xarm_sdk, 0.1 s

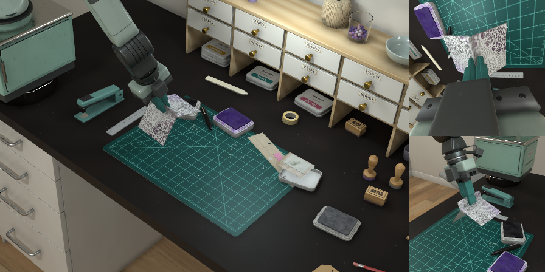R 467 99 123, 4 39 -92, -11 -91 -39, 5. Camera 1435 -907 1180, -49 60 -64, 75 66 4
arm.set_servo_cartesian([466.8, 99.1, 123.4, -156.8, 0.1, -6.6])
arm.set_gripper_position(46)

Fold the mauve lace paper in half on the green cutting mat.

arm.set_servo_cartesian([466.9, 95.2, 120.2, -148.1, 0.0, -6.6])
arm.set_gripper_position(0)
